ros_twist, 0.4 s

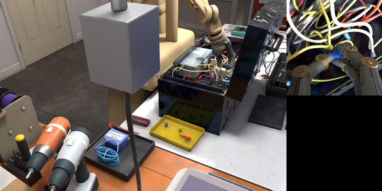R 16 427 144, -25 34 -91, -86 35 37, 0, tips 0 -6 122, 10 8 124, -10 1 122. Camera 991 669 647, -70 -46 -54, -52 85 -5

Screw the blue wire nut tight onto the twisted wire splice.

twist: {linear: {x: -0.004, y: -0.001, z: 0.003}, angular: {x: 0.00, y: -0.68, z: -0.01}}
gripper: {position: 0.000}
thumb: {thumb_x: 0.000, thumb_y: 0.000, thumb_z: 0.000}
index: {index_x: 0.000, index_y: 0.003, index_z: 0.001}
middle: {middle_x: 0.000, middle_y: 0.000, middle_z: 0.000}
